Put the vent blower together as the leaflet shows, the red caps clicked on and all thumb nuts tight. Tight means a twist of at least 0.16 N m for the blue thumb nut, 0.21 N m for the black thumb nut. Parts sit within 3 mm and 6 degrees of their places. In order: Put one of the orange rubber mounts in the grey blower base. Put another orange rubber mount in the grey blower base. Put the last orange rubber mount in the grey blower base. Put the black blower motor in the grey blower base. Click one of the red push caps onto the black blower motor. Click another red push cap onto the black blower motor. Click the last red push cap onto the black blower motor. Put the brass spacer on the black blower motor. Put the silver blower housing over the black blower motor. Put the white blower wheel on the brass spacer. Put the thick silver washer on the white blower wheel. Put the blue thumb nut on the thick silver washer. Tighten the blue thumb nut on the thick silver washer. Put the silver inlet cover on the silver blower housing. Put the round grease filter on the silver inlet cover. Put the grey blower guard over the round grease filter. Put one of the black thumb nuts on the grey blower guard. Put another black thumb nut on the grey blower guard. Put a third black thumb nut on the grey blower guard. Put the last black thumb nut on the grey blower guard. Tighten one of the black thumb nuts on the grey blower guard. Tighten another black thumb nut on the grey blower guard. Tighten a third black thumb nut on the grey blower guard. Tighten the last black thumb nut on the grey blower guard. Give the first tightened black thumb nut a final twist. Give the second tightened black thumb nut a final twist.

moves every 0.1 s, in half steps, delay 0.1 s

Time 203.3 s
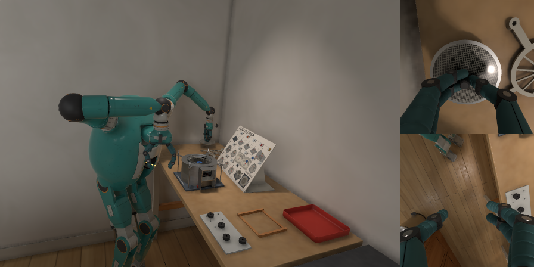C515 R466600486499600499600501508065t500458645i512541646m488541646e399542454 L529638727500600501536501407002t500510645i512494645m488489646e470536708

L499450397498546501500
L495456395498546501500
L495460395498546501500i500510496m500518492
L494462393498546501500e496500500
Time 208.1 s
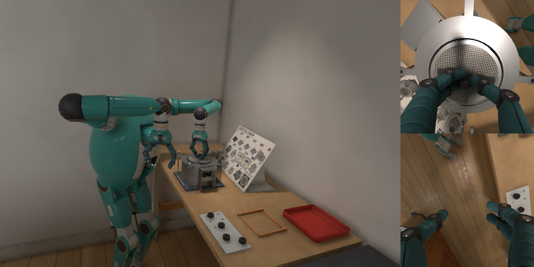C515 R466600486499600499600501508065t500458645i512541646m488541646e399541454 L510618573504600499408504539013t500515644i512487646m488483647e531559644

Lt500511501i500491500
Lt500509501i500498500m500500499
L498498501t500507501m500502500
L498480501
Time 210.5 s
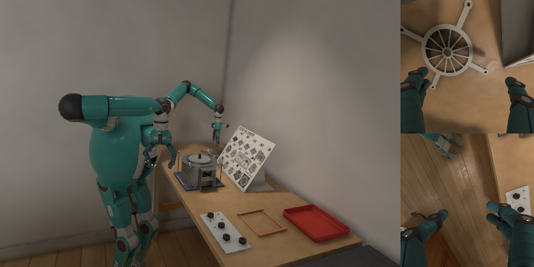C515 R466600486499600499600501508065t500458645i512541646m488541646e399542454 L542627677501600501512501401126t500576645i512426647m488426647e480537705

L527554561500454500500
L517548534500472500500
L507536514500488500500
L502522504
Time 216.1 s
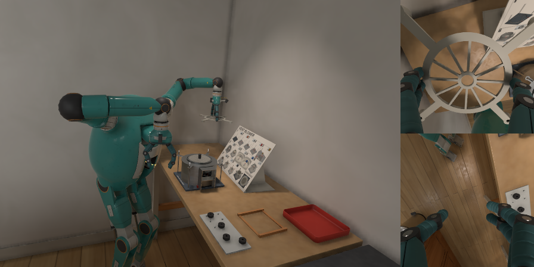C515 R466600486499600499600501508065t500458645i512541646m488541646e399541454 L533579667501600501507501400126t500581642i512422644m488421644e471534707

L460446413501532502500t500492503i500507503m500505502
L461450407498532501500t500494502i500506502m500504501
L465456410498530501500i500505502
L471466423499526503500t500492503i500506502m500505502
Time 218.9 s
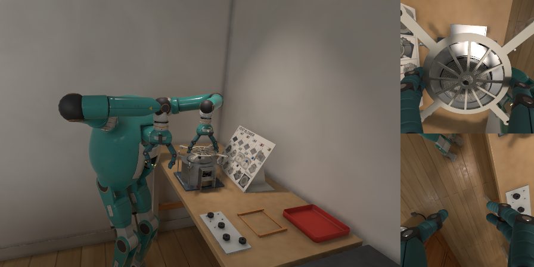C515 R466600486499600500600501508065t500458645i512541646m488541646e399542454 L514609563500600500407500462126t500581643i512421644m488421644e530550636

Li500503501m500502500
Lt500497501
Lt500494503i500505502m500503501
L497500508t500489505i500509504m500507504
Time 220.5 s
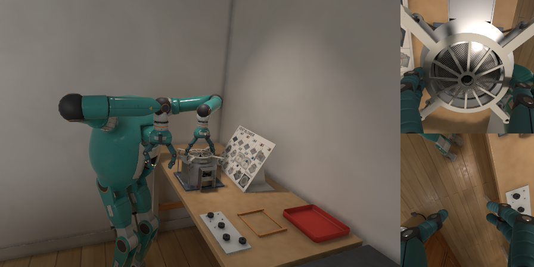C515 R466600486499600499600501508065t500458645i512541646m488541646e399542454 L511614573500600501408500461126t500581642i512421644m488421644e530552644

L499518498t500492504i500506503m500505502
L500518500t500491504i500507503m500506502
L500518500
L498514501t500493503m500505502
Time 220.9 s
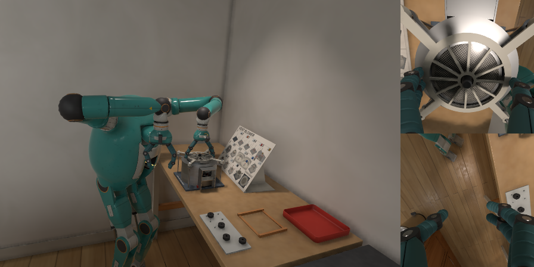C515 R466600486499600499600501508065t500458645i512541646m488541646e399542454 L511618573500600501408500461126t500580643i512421644m488421644e531554644

L500508500i500506503m500504502
L500502500m500505502
hold
Lt500494502i500506502m500505502
Lt500497501i500503501m500502501
Lt500500501i500499500m500499500
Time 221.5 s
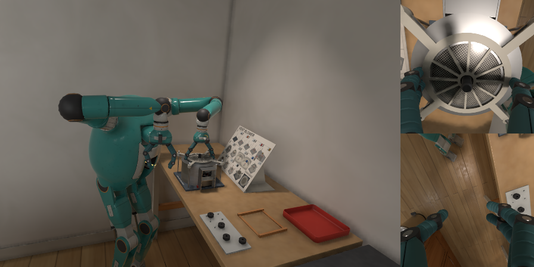C515 R466600486499600499600501508065t500458645i512541646m488541646e399542454 L511620573500600501408500461126t500580642i512421644m488421644e531555644

Lt500501499i500498499m500498499
Lt500502498i500497498m500497498
Lt500504497i500497497m500496497
Lt500507495i500492494m500493495
Lt500507495i500492494m500493495
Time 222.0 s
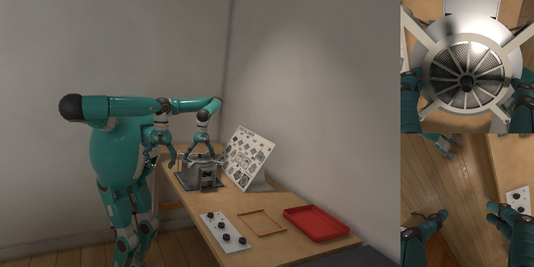C515 R466600486499600499600501509065t500458645i512541646m488541646e399542454 L511620573500600501408500461126t500585639i512416641m488416640e531555644

Li500494496
Li500498498
hold
L500490500
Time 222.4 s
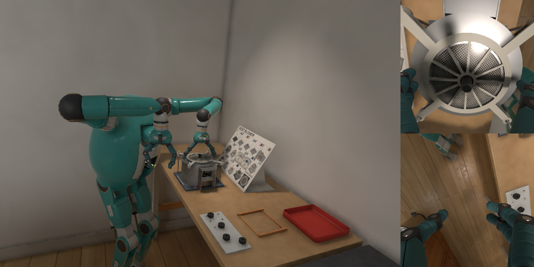C515 R466600486499600499600501508065t500458645i512541646m488541646e399542454 L511620573500600501408500461126t500590636i512411637m488411637e531555644

L500474500
L500458500
L500444500e492464502
L502446499
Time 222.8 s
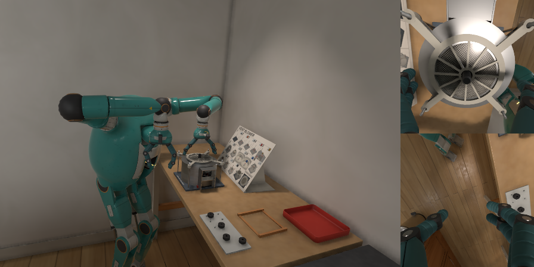C515 R466600486499600499600501508065t500458645i512541646m488541646e399542454 L511613573500600500408500461126t500590635i512411637m488411637e530552644

L501458502
L501476502
hold
hold
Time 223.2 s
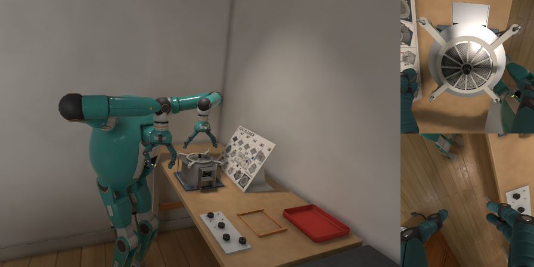C515 R466600486499600500600501509065t500458645i512541646m488541646e399541454 L511605573500600500408500461126t500590635i512411637m488411637e529547645

hold
Lt500499501i500501501m500501501
Lt500496503i500504503m500505503
Lt500490507i500509507m500510507
Lt500487508i500513508m500513508
Lt500489507i500511507m500511507
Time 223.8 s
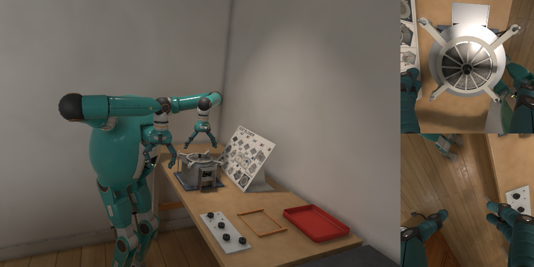C515 R466600486499600499600501508065t500458645i512541646m488541646e399541454 L511605573499600500408500461126t500584640i512416641m488417641e529547645

hold
hold
Li500502501
hold
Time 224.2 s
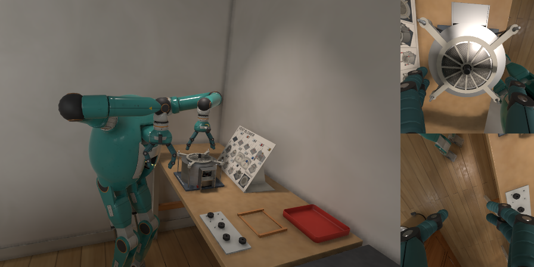C515 R466600486499600499600501508065t500458645i512541646m488541646e399541454 L511605573499600500408500461126t500575646i512425646m488426647e529547645

R495508496t500509500i500492500m500492500 L502498508500494500500
R488522486500504500500t500512500i500488500m500488500 L506496524502484499500
R475540473500506500500t500512500i500488500m500488500 L512494545502472499500
R463558458500508500500t500504500i500497500m500497500 L518492565500464500500
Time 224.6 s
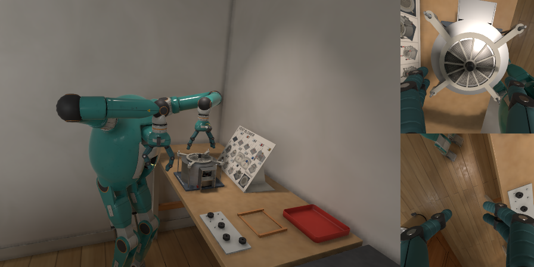C515 R464603484499600500600501507049t500467645i512533647m488533646e397542454 L512605576500600501411500454126t500575646i512426647m488426647e529546647

R456572450499508498500t500507498i500494499m500495499 L521490579500458500500
R452582446499510498500t500503500i500497500m500497500 L522490586500454500500
R448584443499510498500t500504500i500496500m500496500 L520490582500456500500
R449580445499510498500t500499501i500500501m500499501 L518492570502464499500
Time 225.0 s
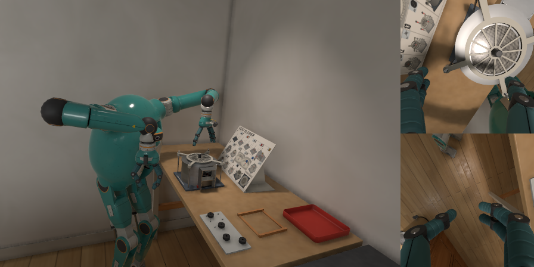C515 R454620473500600499600500500037t500473645i512527646m488528646e385546454 L516603594500600500431500428126t500575646i512426647m488426647e523545666

R454572450500508500500t500510497i500492498m500492498 L516494553502470499500
R462562457500508500500t500501500i500498500m500498500 L510496537502476499500
R470548468497506499500t500506499i500495499m500495499 L507496523500484500500
R479532477497504499500t500496502i500502501m500502501
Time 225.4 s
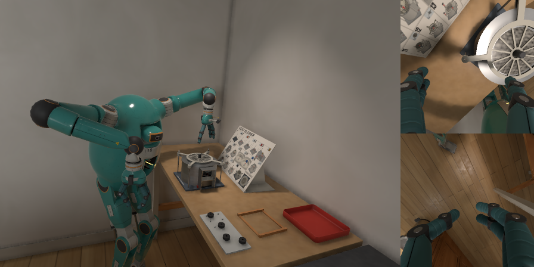C515 R444636462500600499600500493028t500478644i512523646m488523646e375548455 L519601605500600500449500414126t500575646i512426647m488426647e515543679

R486520487500504500500 L501500502
Rm500502501
hold
hold
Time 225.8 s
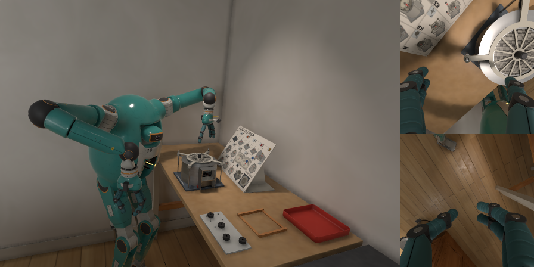C515 R442639460500600499600500491032t500475646i512524647m488525647e374549455 L519601605500600500449500414126t500575646i512426647m488426647e515543679

hold
B500499501
B500498506
B500494514
B499490525
B499486535
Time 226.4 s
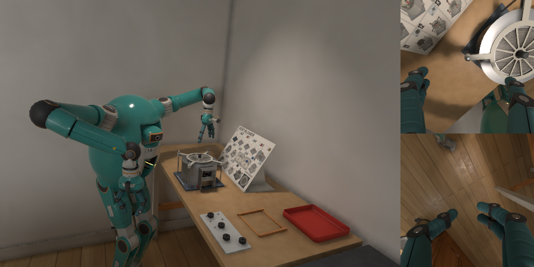C515 R445638460500600499600500494033t500475646i512524647m488525647e379549451 L518601607500600500451500413126t500575646i512426647m488426647e510543682

B500482545
B500479553
B500476561
B500474567
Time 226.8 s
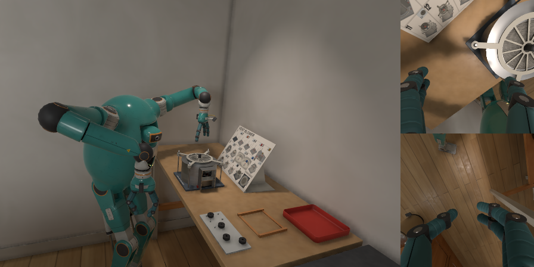C515 R457638458500600499600500507033t500475646i512524647m488525647e391549443 L511601613500600500462500407126t500575646i512426647m488426647e496543686

B500472572
B500471575
B500470578
B500469578
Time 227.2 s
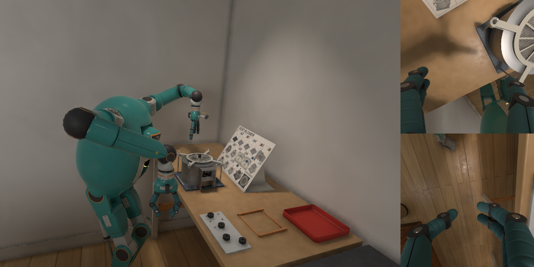C515 R479638460500600499596500528033t500475646i512524647m488525647e418549431 L498601623500600500483500401126t500575646i512426647m488426647e468543691

B500469578
B500470576
B500472572
B500474566
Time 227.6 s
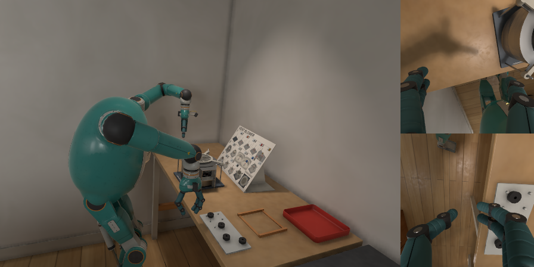C515 R504639468501600499585500552033t500475646i512524647m488525647e457549423 L480601630500600500510500401126t500575646i512426647m488426647e429543687

B500477560
B499479554
B499482546
B499486536
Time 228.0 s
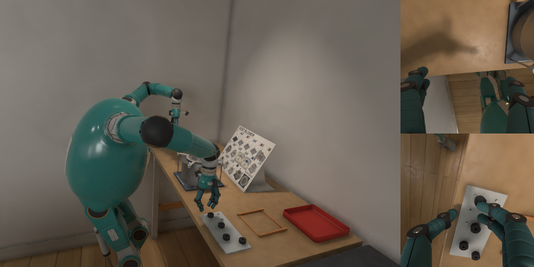C515 R518639476501600499576500565033t500475646i512524647m488525647e475549424 L468601633500600500526500403126t500575646i512426647m488426647e412543681

B500490526
B500494516
hold
hold
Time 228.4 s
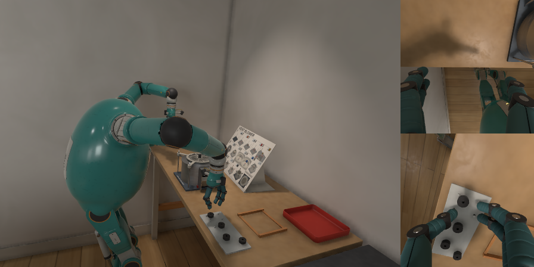C515 R525639481501600499570500572033t500475646i512524647m488525647e486549426 L462601633500600500534500406126t500575646i512426647m488426647e401543677

R497502499 B500500500
R491512496500498500500
R486524491
R485536492499498503500
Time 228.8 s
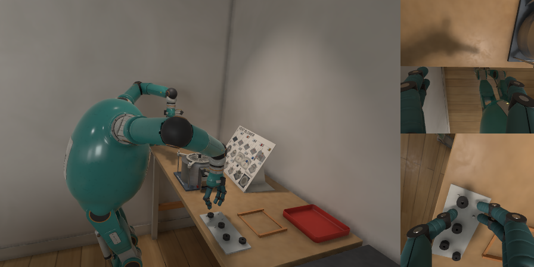C515 R524640481501600499569500572033t500475646i512524647m488525647e486549425 L462601633500600500534500406126t500575646i512426647m488426647e401543677

R488542495
R495538498
R500528500
R500516500
